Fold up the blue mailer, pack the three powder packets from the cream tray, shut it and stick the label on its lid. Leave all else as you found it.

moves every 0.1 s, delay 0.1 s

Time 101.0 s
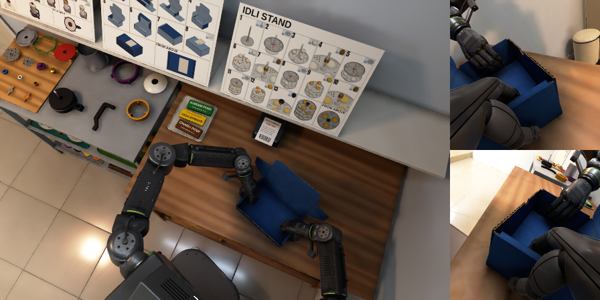C568 R560818292483596478423501564030t514518605i517561605m504560605r489561602l477563591e575759216 L519818329480596482430499572031t514482604i518437605m504440605r490440602l476441592e442754347

R506451489503507496500t499499500m500502500 L489453504504493497500t499502500i500500501m500497500r500496500l501494499
R512460482505511494500 L482461509506489495500i500499500
R516468475507515492500i501500500 L474469514509485493500t500506500i500494500m500494500r500493500l500494500
R519473470509517490500 L469472517511483492500t500502501i500498500m500498500r500498500l500498500
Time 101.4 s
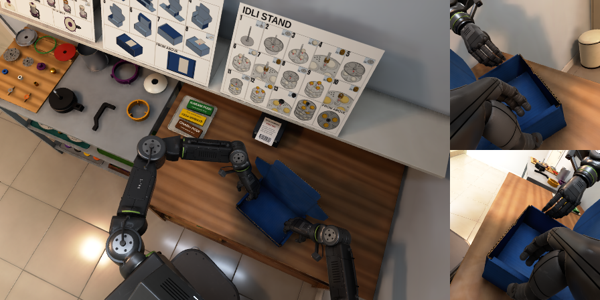C568 R562803288486598483429501570035t513516605i517564605m504563605r489563602l477565591e578749206 L516804331485598486425498566036t513485604i518436605m504436605r490436602l477434591e431746350

R519477469509518490500 L466476519511481492500t500505500i500495500m500495500r500495500l500497500
R519480470509517490500 L466479521510480493500l500497500e444484495
R516483475507514492500 L468483524508479494500t500503500e451486493
R513486481505511494500 L470487526507478496500l500498500
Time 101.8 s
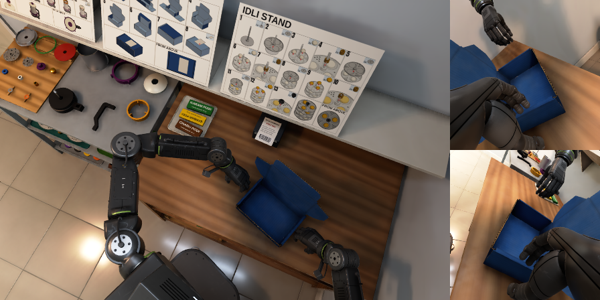C568 R569795279495600496444501583035t513516605i518563605m504563605r489563602l477565591e578744188 L505796337496600496412498548046t513490604i518431605m504431605r490431602l477430592e413741349

R508492488503507496500 L471493528505477497500
R505495493502504498500 L471497530503476499500t500502500i500498500m500498500r500498500l500498500
L471500532501476499500
L472502534500476500500
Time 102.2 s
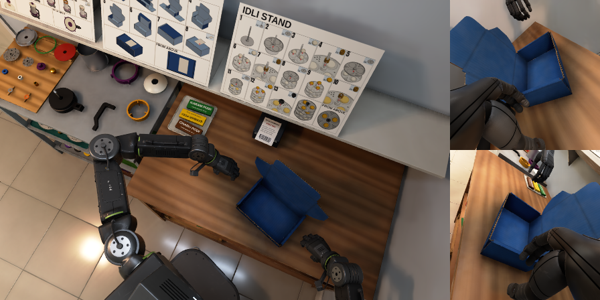C568 R572793275500600500451500587035t513516605i518563605m504563605r489563602l477565591e577744183 L496794347499600501403499523049t513492605i518430605m504430605r490429602l477427592e400739345

R499499499 L473503535500475500500
L473504536500475500500
L473505536500475500500
L473505535501475500500
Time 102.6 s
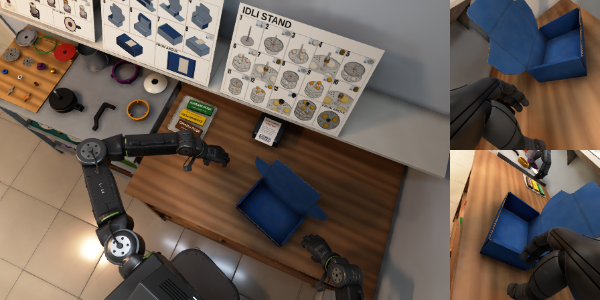C568 R572792275500600500451500587035t513516605i518563605m504563605r489563602l477565591e577744183 L487795358500600500400500496051t513493604i518429605m504429605r490428602l477427592e392740341

L473505534501475501500
L473504533501475501500
L473503534500475500500
L474503534500475500500
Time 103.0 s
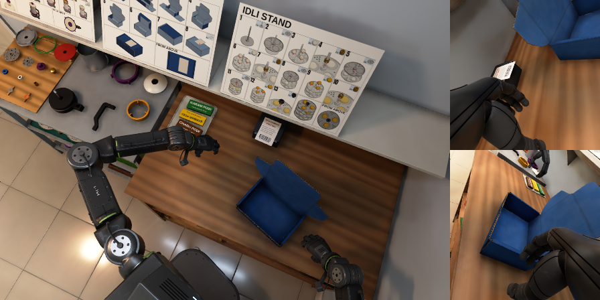C568 R572792275500600500451500587035t513516605i518563605m504563605r489563602l477565591e577744183 L479797370499600500405499468051t513493604i518429605m504429605r490428602l477427592e387740338

L474503535500475500500
L475503535501475501500
L474504536501475501500
L474504535501475500500t500502500i500498500m500498500r500498500
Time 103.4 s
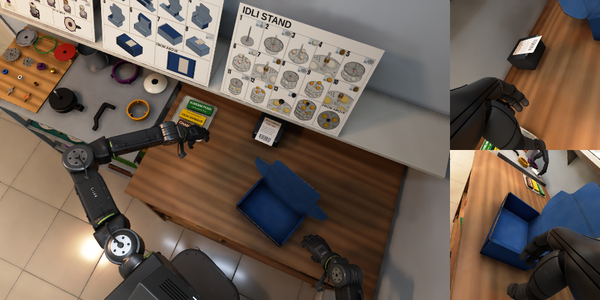C568 R572792275500600500451500587035t513516605i518563605m504563605r489563602l477565591e577744183 L471798381499600499418499443051t513493604i518429605m504429605r490428602l477427592e385740337

L473504535501475500500
L473504535501475500500
L473503535501475500500
L475503533501477500500
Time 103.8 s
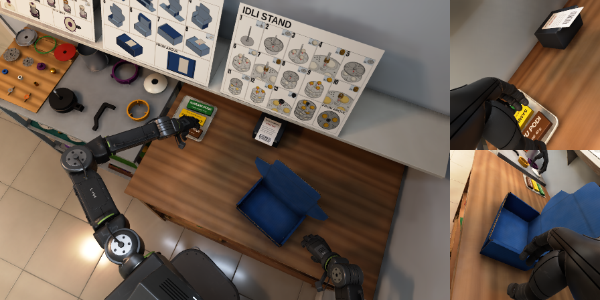C568 R572792275500600500451500587035t513516605i518563605m504563605r489563602l477565591e577744183 L462800393499600499437499422054t512494604i518427605m504427605r490427602l477427592e384740337

L482502523501483500500
L490501512
hold
hold
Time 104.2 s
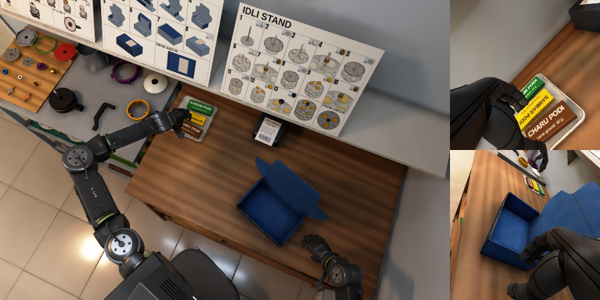C568 R572792275500600500451500587035t513516605i518563605m504563605r489563602l477565591e577744183 L456800401500600500453499412055t512494604i518427605m504427605r490427602l477427592e385741337

L500499499500500501500
hold
hold
hold
